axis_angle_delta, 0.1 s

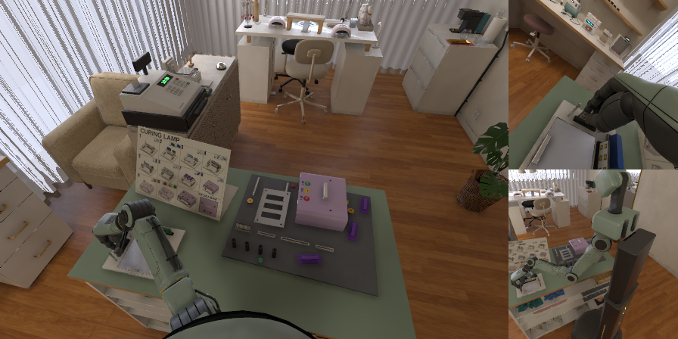R 595 393 70, 4 12 -99, 40 91 13, 0, tips 20 46 148, 31 63 151, 8 65 150, -14 52 67. Base. Camera 109 -13 867, 69 -11 -72, -16 -99 0

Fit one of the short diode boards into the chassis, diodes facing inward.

position: 0.0 0.0 -0.5; thumb: 0.3 1.5 -0.5; index: -0.3 -1.0 -0.4; middle: -0.1 -0.7 -0.4; ring: 0.0 0.0 0.0
base: 0.0 0.0 0.0
